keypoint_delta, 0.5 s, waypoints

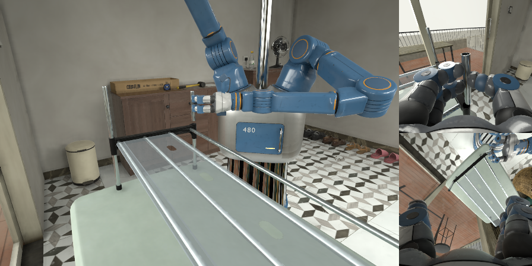R -160 -182 693, 0 100 0, 97 0 -23, 115, tips 0 -72 116, 15 70 117, -15 70 117. L -15 148 770, -100 0 5, 5 0 100, 2, tips 0 13 106, 15 -11 110, -15 -12 110. Camera 1141, -1 32 95, 100 2 0

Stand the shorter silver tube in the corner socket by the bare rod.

R500500500i500500500 L500508495500499496500499505t500489490i500511491m500509492
